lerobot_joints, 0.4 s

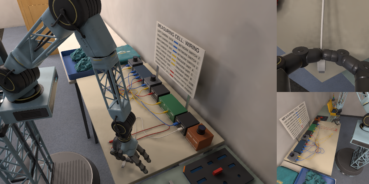R joints 33 44 0 124 1 12 -4, 489 -288 34, 0 0 -100, 87 -50 0, 0, tips 0 -13 158, 30 110 168, 0 7 160, -30 111 168. Torso joints 606. Base. Camera 413 -843 909, 19 76 -62, 97 -23 1
{"j1.pos": 33.5, "j2.pos": 44.4, "j3.pos": -0.4, "j4.pos": 123.9, "j5.pos": 0.8, "j6.pos": 11.6, "j7.pos": -4.5, "grip.pos": 0, "thumb_x.pos": 0.0, "thumb_y.pos": -13.3, "thumb_z.pos": 157.8, "index_x.pos": 30.3, "index_y.pos": 110.5, "index_z.pos": 167.5, "middle_x.pos": 0.0, "middle_y.pos": 7.4, "middle_z.pos": 160.4, "ring_x.pos": -30.3, "ring_y.pos": 110.6, "ring_z.pos": 168.2, "t1.pos": 606.3, "forward.pos": 0.0, "left.pos": 0.0, "turn_left.pos": 0.0}

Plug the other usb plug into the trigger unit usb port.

{"j1.pos": 33.6, "j2.pos": 41.0, "j3.pos": 0.9, "j4.pos": 124.3, "j5.pos": -1.8, "j6.pos": 14.7, "j7.pos": -7.8, "grip.pos": 0, "thumb_x.pos": 0.0, "thumb_y.pos": -6.3, "thumb_z.pos": 153.8, "index_x.pos": 30.3, "index_y.pos": 97.5, "index_z.pos": 174.2, "middle_x.pos": 0.0, "middle_y.pos": -3.9, "middle_z.pos": 153.8, "ring_x.pos": -30.3, "ring_y.pos": 99.7, "ring_z.pos": 174.0, "t1.pos": 606.4, "forward.pos": 0.0, "left.pos": 0.0, "turn_left.pos": 0.0}
